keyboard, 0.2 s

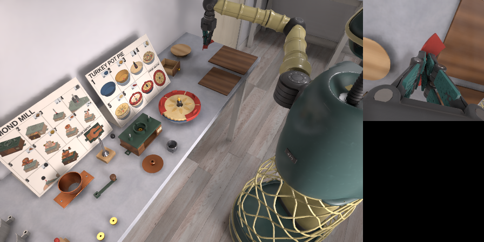R 160 857 1415, 0 100 0, 84 0 -54, 4. Base. Camera 1822, 0 75 66, 100 0 0

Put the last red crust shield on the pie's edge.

> a11 r8 s31 q6 x4
